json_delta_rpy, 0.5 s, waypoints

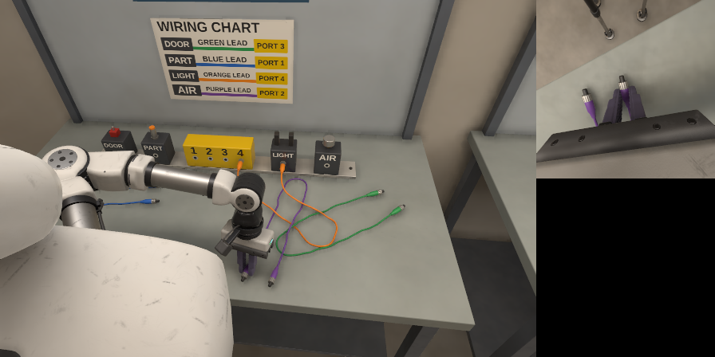R 508 -138 14, -20 5 -98, 22 97 0, 13. Base. Camera 59 -272 762, 71 11 -70, 13 -99 -3

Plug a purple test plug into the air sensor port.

{"arm": {"position": {"x": 20.7, "y": -15.9, "z": 72.1}, "rotation": {"roll": -0.1, "pitch": -0.2, "yaw": 20.6}, "grip": 0.00}, "base": {"forward": -0.1, "left": 0.0, "turn_left": 0.0}}
